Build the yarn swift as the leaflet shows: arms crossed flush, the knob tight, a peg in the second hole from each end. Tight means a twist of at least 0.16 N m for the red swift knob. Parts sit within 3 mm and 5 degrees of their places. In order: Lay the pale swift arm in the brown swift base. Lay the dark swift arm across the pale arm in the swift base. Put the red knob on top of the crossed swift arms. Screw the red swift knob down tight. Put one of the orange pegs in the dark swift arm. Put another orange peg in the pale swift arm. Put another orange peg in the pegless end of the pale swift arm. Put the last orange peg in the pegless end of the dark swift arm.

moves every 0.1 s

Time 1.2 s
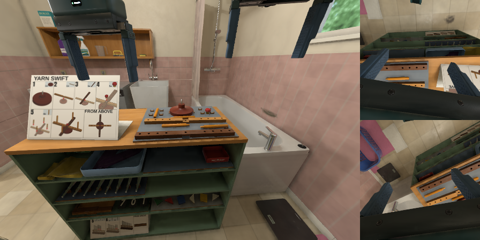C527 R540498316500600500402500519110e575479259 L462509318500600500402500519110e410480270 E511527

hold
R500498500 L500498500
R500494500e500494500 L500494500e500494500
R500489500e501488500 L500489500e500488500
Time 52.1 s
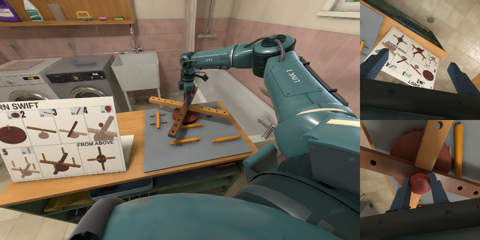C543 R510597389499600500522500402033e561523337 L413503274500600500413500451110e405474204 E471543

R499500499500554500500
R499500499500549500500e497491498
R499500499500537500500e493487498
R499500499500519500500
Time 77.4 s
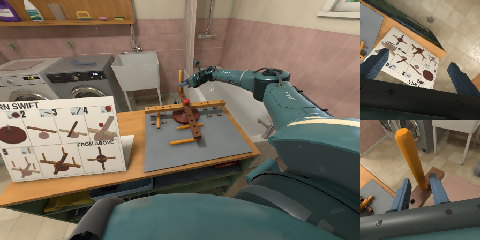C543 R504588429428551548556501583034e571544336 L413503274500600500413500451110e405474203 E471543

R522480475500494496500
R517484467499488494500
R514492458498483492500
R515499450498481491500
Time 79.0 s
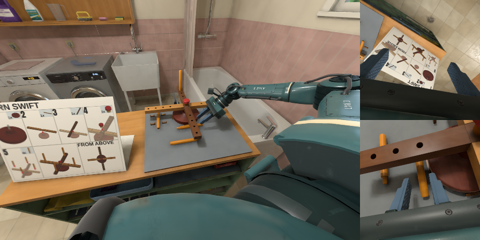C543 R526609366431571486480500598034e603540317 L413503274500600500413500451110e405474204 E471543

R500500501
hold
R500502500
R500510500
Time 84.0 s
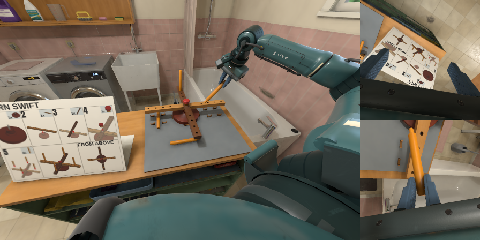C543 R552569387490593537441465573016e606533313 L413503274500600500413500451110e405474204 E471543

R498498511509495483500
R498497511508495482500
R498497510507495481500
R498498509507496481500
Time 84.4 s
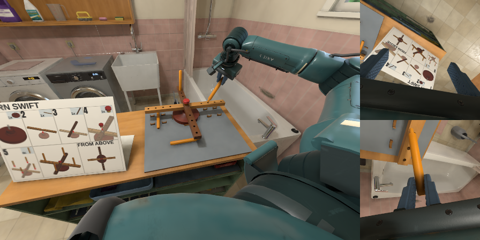C543 R551568392513586549426476563016e601530318 L413503274500600500413500451110e405474204 E471543

R499500508506496482500
R499501508506496482500
R500501507505496481500
R500503505504497484500
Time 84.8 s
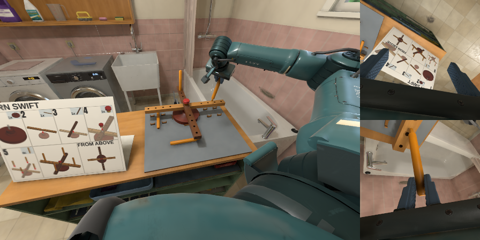C543 R551568396532576557418492557016e596529323 L413503274500600500413500451110e405474204 E471543

R500504503503498488500
R501504501501499493500
hold
hold
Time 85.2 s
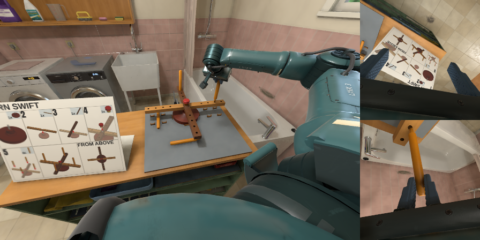C543 R551569396539570559417500555016e593529325 L413503274500600500413500451110e405474204 E471543

hold
hold
R501501498
R502502498
R502504499
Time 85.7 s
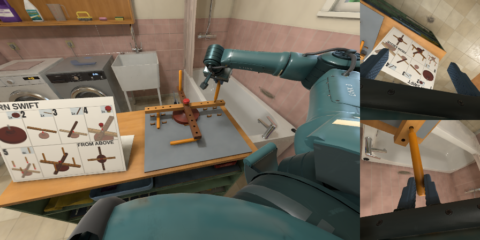C543 R552570396539570559417500555016e594529324 L413503274500600500413500451110e405474204 E471543

R500505500
R498505500
R498504499
R500503500
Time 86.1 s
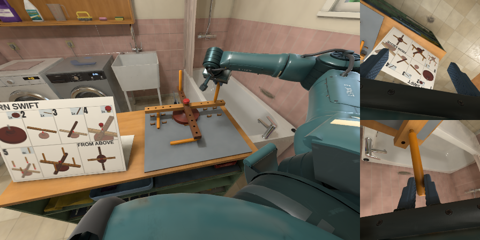C543 R551572396539570559417500555016e594529324 L413503274500600500413500451110e405474204 E471543

R500504500
R500505500
R500506500
R500506500
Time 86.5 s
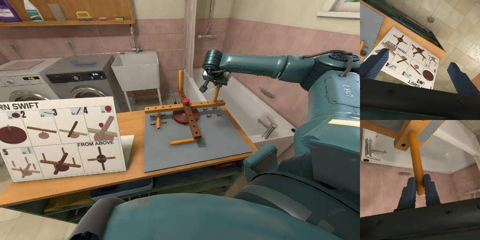C543 R551574396539570559417500555016e594530325 L413503274500600500413500451110e405474204 E471543

R500505500
hold
R500499500
hold
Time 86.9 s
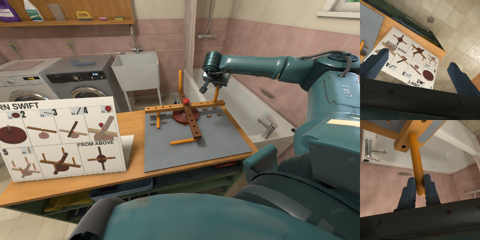C543 R551575396539570559417500555016e594530325 L413503274500600500413500451110e405474204 E471543

hold
hold
R500500500500500500518
hold
hold
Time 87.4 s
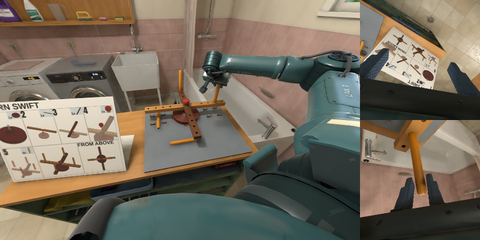C543 R551574396539570559417500555028e594530325 L413503274500600500413500451110e405474204 E471543

hold
hold
hold
R498495496e500494499
R493484488
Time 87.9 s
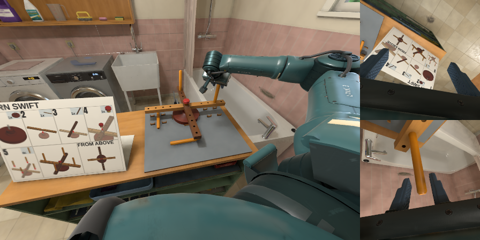C543 R551574395539571559417500555034e594529324 L413503274500600500413500451110e405474204 E471543

R487475480500502501500
R483474476499506503500
R480481473497511505500
R475490467496515507500
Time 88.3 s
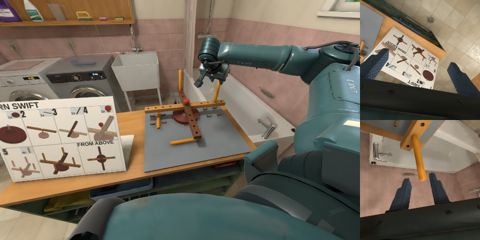C543 R544564386541573555421497562034e591525326 L413503274500600500413500451110e405474204 E471543

R471499462495517507500
R467504457495517506500e473484512
R466507455496517505500e469476510
R465509454496518505500e466473508
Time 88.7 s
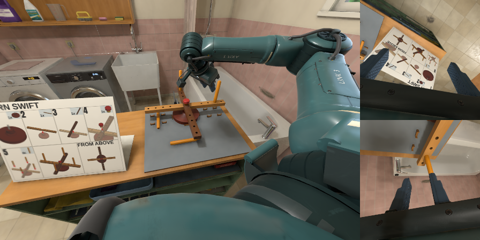C543 R533565371544579542436495577034e580519330 L413503274500600500413500451110e405474204 E471543

R466514455496518505500e464473505
R467519457496517505500e462474503
R470525460496517504500e464486505
R473533463496516503500e466501509
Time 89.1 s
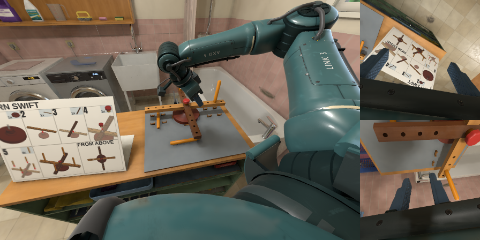C543 R518572351548584525460496591034e565510333 L413503274500600500413500451110e405474204 E471543

R477542469496515502500
R483549478497512502500
R489553485498509502500
R494555491499506502500
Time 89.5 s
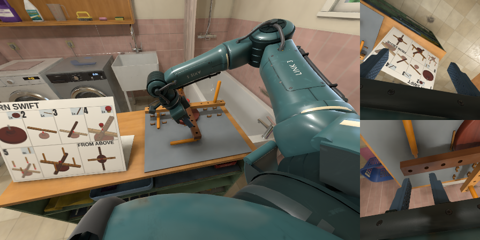C543 R511592341550586513477499597034e554518337 L413503274500600500413500451110e405474204 E471543

R497550496499504501500
R499542499
R500530500
R500514500
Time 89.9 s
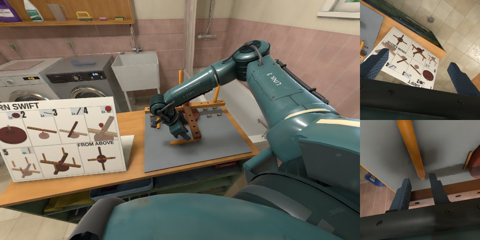C543 R510609340550586510480500598034e549527339 L413503274500600500413500451110e405474204 E471543

hold
hold
hold
R500509501
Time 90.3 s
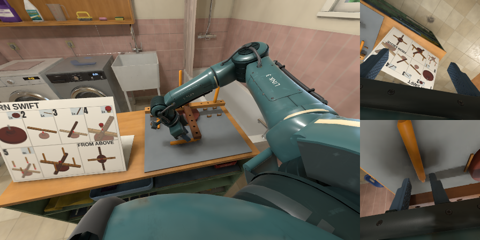C543 R510610340549586510480500598034e549528339 L413503274500600500413500451110e404474204 E471543

R500518501
R500522501
R500519500
R500511500500500501500
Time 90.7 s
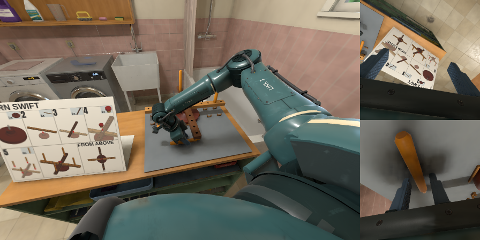C543 R510618340550586510480500598034e547532340 L413503274500600500413500451110e405474204 E471543

hold
hold
hold
R500500500500500500473
R500500500
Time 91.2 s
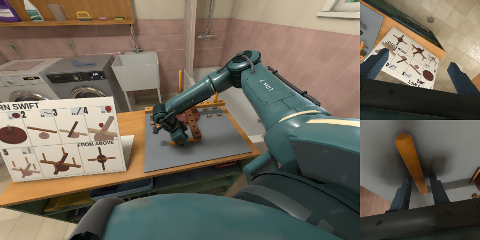C543 R510619340549587510480500598034e548533340 L413503274500600500413500451110e404474204 E471543

hold
hold
hold
hold
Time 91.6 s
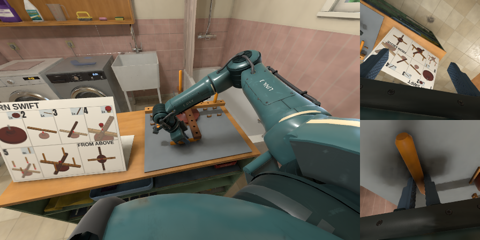C543 R510619340549587510481500598016e548533340 L413503274500600500413500451110e404474204 E471543

R499495500
R498486500
R490482498
R476486495
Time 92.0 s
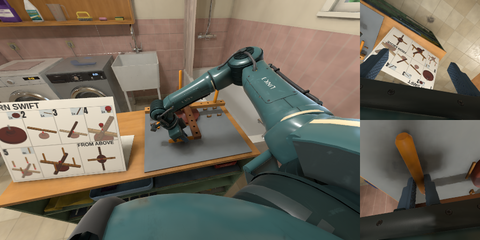C543 R508614340549587510480500598016e547531340 L413503274500600500413500451110e404474204 E471543

R466491493
R467495493
R477497495
R489499498
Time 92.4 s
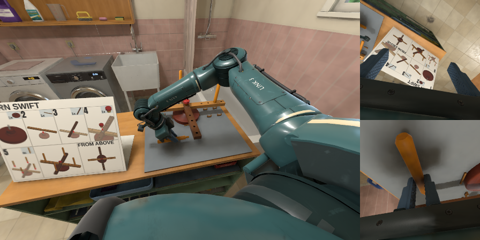C543 R496612337549587510480500598016e537531339 L413503274500600500413500451110e405474204 E471543

hold
hold
hold
R500485501501500500500
R499470502503500501500
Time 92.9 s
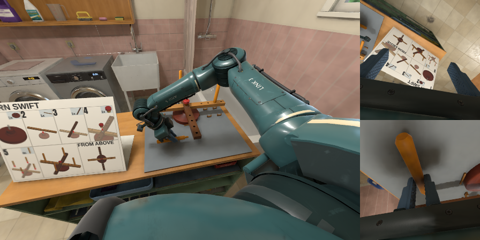C543 R495610337549587510480499598016e536530339 L413503274500600500413500451110e405474204 E471543

R496458507507499504500
R494458512511498506500
R490463518514498508500
R487473522515498508500
